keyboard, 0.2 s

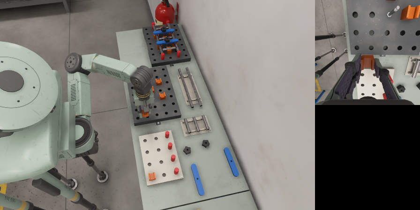R -63 891 547, 0 100 -1, 98 0 20, 29. Base. Camera 1006, 0 84 55, 100 0 0

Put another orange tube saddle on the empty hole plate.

> a5 f4 w45 x28
